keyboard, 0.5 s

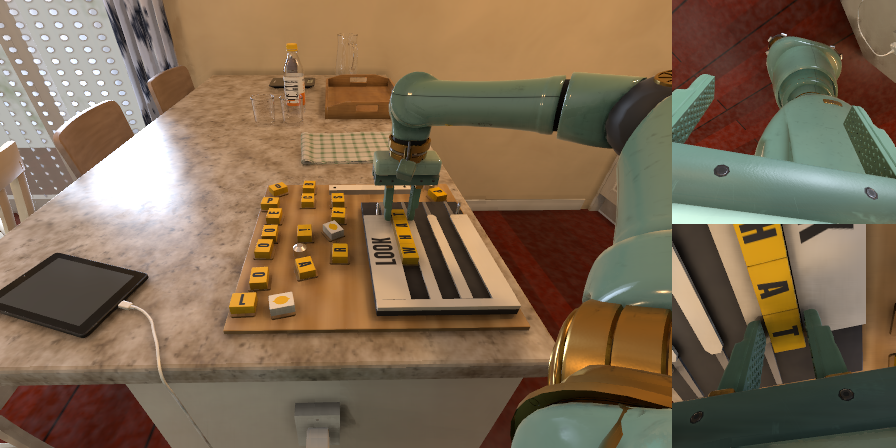R 123 357 527, 0 100 0, -100 0 -1, 34. L -294 89 -60, 0 100 0, 71 0 71, 110. Base. Head -45 36. Camera 404, 0 59 81, 100 0 0

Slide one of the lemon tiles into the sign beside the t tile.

R> a8 r28 s9 q5
